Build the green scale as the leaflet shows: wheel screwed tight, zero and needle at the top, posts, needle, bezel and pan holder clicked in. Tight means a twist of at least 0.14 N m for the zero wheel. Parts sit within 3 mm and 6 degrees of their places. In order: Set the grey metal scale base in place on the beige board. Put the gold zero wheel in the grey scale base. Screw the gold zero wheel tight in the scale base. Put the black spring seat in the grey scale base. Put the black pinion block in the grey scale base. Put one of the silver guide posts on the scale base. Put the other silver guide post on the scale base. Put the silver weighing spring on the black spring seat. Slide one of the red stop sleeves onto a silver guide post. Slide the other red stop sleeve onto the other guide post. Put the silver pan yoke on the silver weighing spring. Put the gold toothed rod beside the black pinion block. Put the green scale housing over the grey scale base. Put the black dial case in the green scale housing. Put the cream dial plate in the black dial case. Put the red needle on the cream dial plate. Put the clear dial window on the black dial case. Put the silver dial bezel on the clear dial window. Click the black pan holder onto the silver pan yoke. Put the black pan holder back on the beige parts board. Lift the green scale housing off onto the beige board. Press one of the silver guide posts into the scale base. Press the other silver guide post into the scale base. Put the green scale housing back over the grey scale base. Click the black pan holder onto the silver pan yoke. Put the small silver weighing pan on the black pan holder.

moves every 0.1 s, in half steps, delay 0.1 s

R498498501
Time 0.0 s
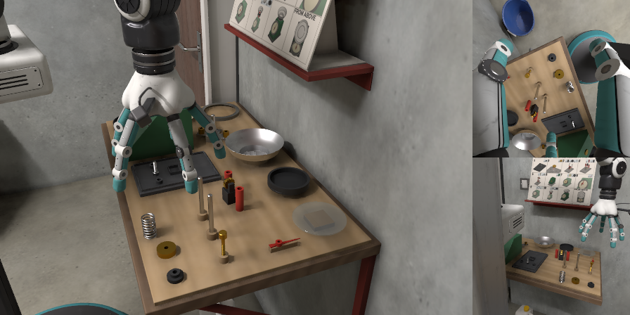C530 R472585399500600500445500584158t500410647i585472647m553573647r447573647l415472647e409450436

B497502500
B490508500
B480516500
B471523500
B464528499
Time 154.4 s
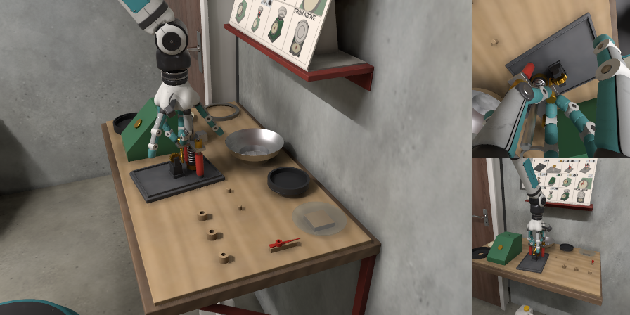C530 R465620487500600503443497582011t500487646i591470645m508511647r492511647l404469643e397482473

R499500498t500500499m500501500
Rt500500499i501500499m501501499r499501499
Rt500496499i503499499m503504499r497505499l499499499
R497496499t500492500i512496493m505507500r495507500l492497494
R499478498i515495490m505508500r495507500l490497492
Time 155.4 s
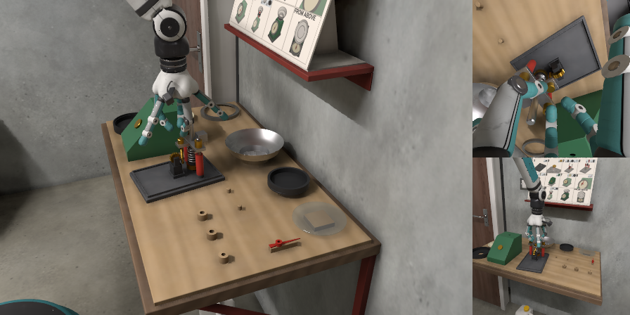C530 R465612487500600503443498582029t500477647i610464632m513519646r487518647l389464631e394477473

Rm500499500
Ri503499498
Rt500499500i503499497
Rt500490503m505508503r494507503
Rt500469507m518526507r482525507
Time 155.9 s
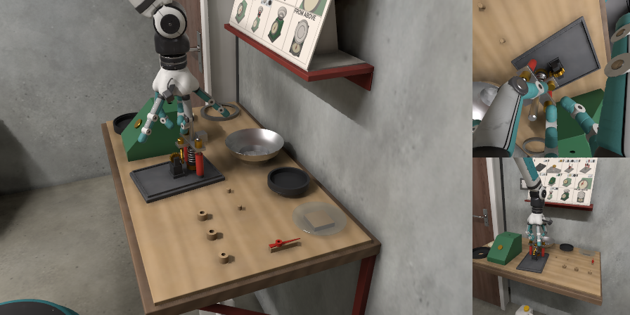C530 R465611487499600503443497582028t500478647i611464631m513518646r487518647l387463629e394477473

Rt500451504m531543504r471540504
Rt500446497m531542499r469544498
Rt500463494m524533493r476534493
Rt500478494m513518494
hold
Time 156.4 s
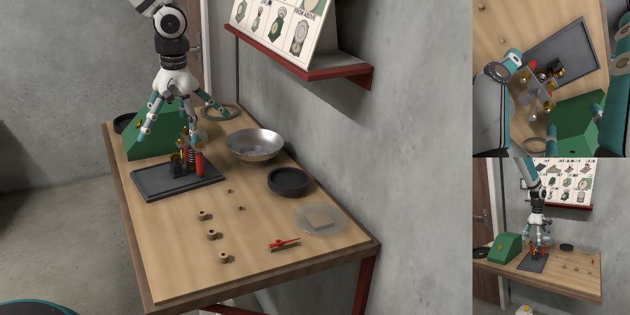C530 R465611487499600503443497582144t500418649i613463629m547564650r454564650l387463629e394477473

hold
hold
Rt500501500
R496496502t500502500m500499500r500499500
R488492517500502500500
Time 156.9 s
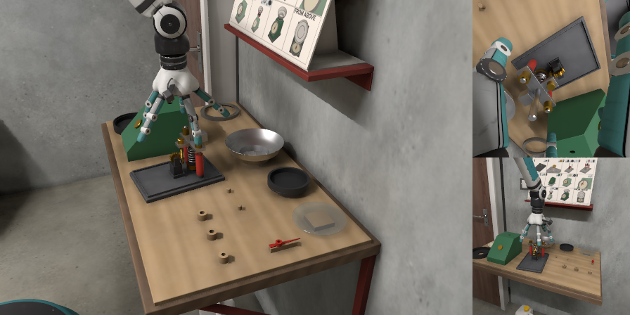C530 R465611487499600503443497582158t500409646i613463629m553573647r448573646l387463629e394477473

R480488537500504500500
R469488560499510498500
R460490578499514498500
R460492587498518501500
R466492590498522501500
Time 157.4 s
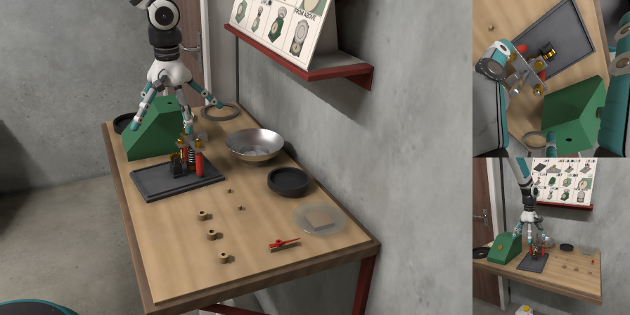C530 R459609499500600502449498586158t500411646i613463629m552572647r448572647l387463629e390473479

R472494592498520501500
R476496592498512501500
R480498590500508500500
R481498583500506500500
R484500563500504500500
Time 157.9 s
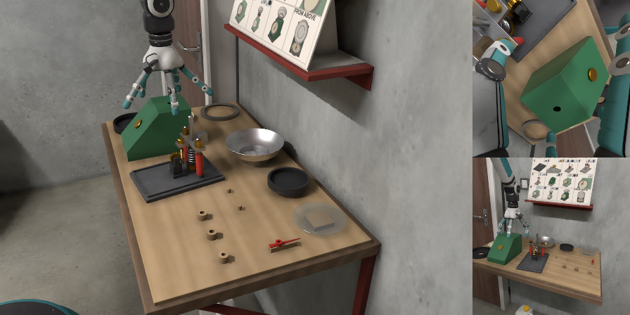C530 R452608524500600500462500593158t500411646i613463629m552572647r448572647l387463629e386475492

R490504543
R495502521
hold
hold
hold
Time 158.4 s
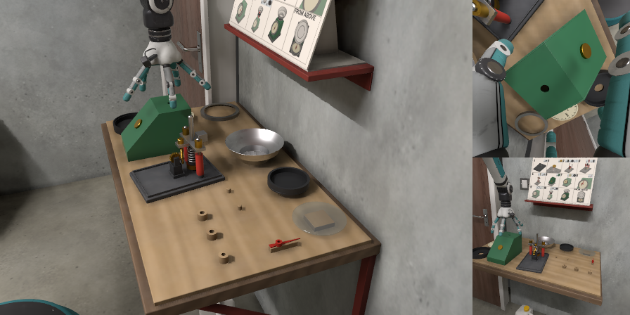C530 R450609535500600500464501593158t500411646i613463629m552572647r448572647l387463629e385477497

hold
hold
R501500497
hold
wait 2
R498520496502502499500t500504500m498498500r502497500
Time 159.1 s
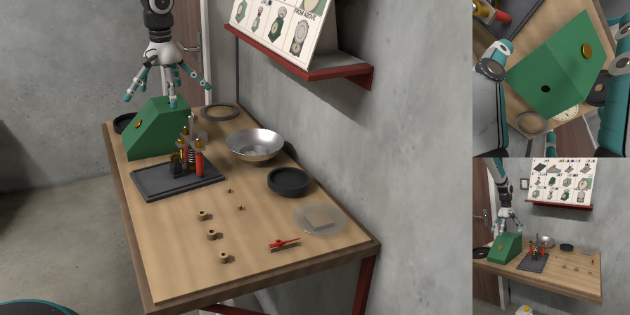C530 R450609535500600500464500593158t500411646i613463629m552572647r448572647l387463629e385477497

R498544496t500506500m497497500r503496500
R498552496m497497500r503496500
R501544497500500500500t500504501m498497500r503496500
R499524498t500503501m498497500r503496500
Rt500503500m498497500
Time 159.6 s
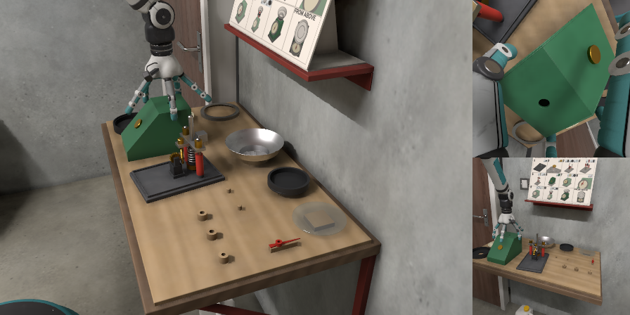C530 R450619535500600500465500594150t500417647i613463629m549568647r452567647l387463629e388483499

Rm498497500r503497500
R498498496t500502500m498497500r503497500
Rt500503500r502497500
Rt500503500m498497500r499500500
Rt500504500
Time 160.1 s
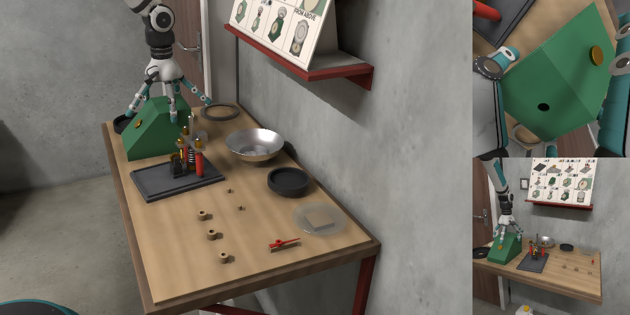C530 R450620535500600500465500594139t500421647i613463629m546563647r455562647l387463629e389483499

Rt500503500m498497500
Rt500503500m501501500
Rt500504501i499500501m498497501r503496501
Rt500516502i495502504m491487502r510486502l503501503
Rt500528500i494502505m483477501r516477501l506502505
Rt500531498i494502505m483475500r517475500l506502505
Rt500532498i494502505m485475500r515475500l506502505
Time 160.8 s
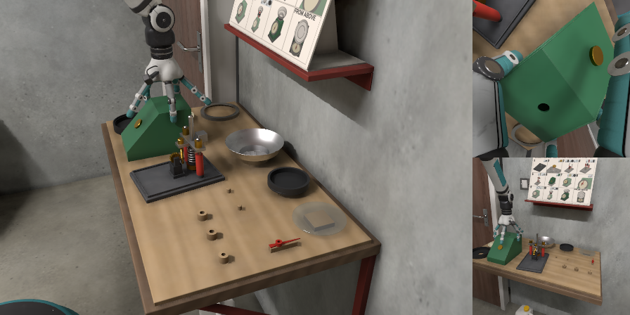C530 R450620535500600500465500594132t500426647i609465632m542561648r458561647l389464631e389483499

Rt500533497i494502505m488474499l506502505
R499490498i494502504r512475500l506502505
R499480498t500532498i494502504m489473499r511474500l506502504
R503468492i493502504l505502504
R506456481i493502504m490473499l504501503
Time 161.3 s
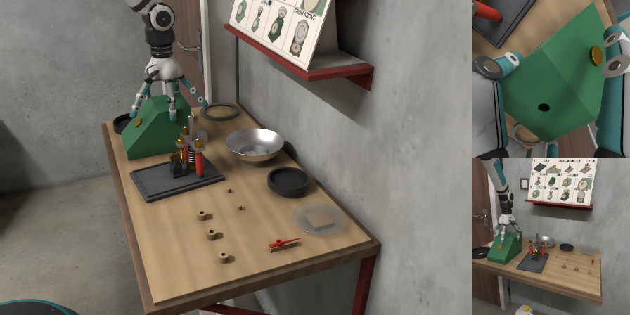C530 R450619535500600500465500594130t500427647i600468639m540561648r459561647l399467639e388482499

R514432464500498500500i493502504r510473500l504501503
R521410452500496500500i493502504m491472499l500500499
R524402446499494503500
R524404444499494503500m492472499r509472500
R526404445498494501500
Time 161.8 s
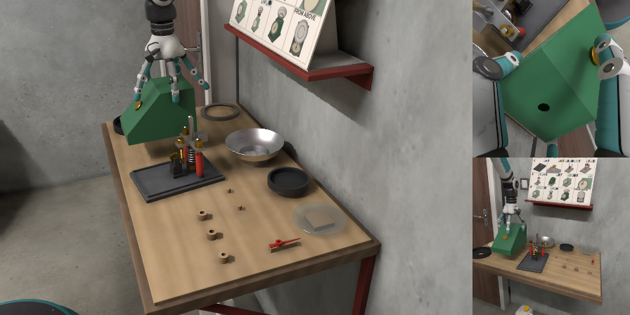C530 R454600525500600500462500593130t500427647i591470645m541560648r459561647l404469642e384472490

R525404443498494501500
R527414433498492501500m493473499r507473499
R531430422498492501500
R536456411500492500500
R539478407500494500500
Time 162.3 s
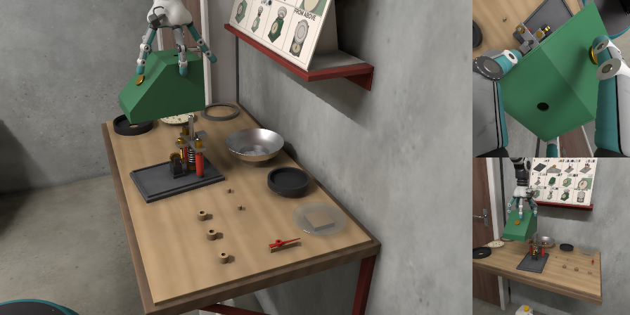C530 R462577508500600500456500590129t500425647i590471645m541558648r459559648l405469643e378462480

R532496424500496500500m494473499r505474499
R521506447500496500500
R509506473
Rm495473499r504474499
hold
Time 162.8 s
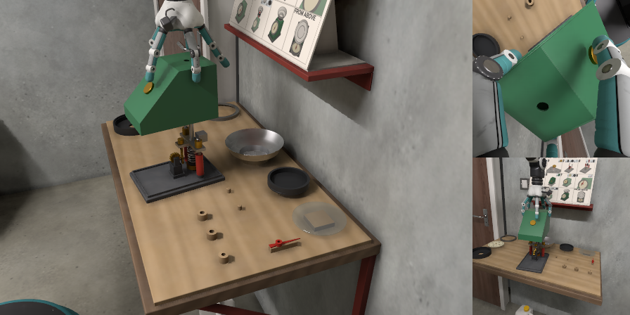C530 R469576491500600501452499588129t500425647i590471645m541558648r459559648l405469643e382464473

hold
Rm496473499r503474499
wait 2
R496496502m497473499r501474499
hold
R497496499
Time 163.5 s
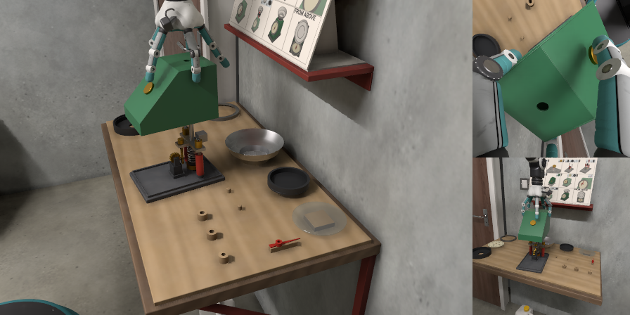C530 R469576491500600501452500588129t500425647i590471645m541558648r459559647l405469643e382464473

Rm499473499r501474499
hold
R497506499
R496526502499502503500m499473499r499474499
R496546502
R498558501
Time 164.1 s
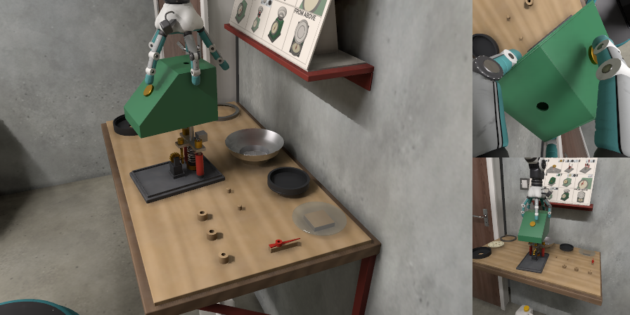C530 R469579491499600500453499588129t500424647i590471645m541558648r459558648l405469643e383465473

R497562499m500473499r499474499
R496564497
R496564497m501473498r498475499
R497564499
R499556498
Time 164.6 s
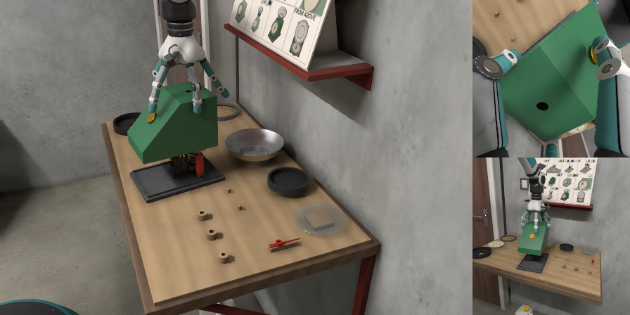C530 R469595492499600500453499588129t500424647i590471645m541558648r458558648l405469643e390472475

R499546498m502473498r497475499
R497530499
hold
R497498499m503473498
hold
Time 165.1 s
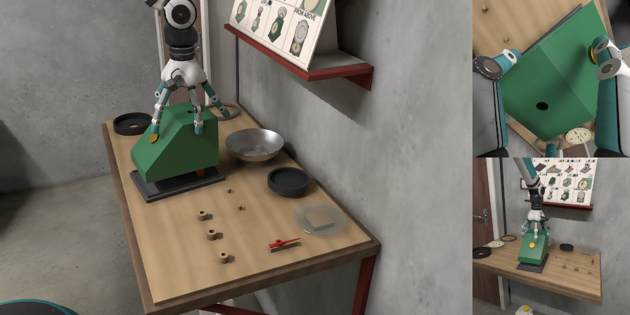C530 R469608492499600500453499588129t500424647i590471645m541557648r458558648l405469643e394478476

Rm504473498r496475498
R497500499
R498504501500498500500
R498508501
R498508501m504473498r495475499
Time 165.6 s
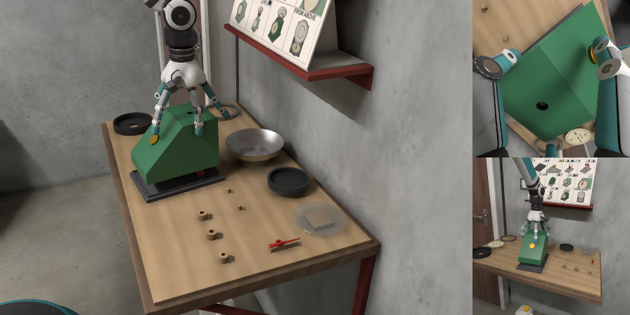C530 R469609492499600500452499588129t500424647i590471645m542557648r458558647l405469643e394478476

R497510499
R497510499
R497512499
R499510498
R499506498m505473498r494475498
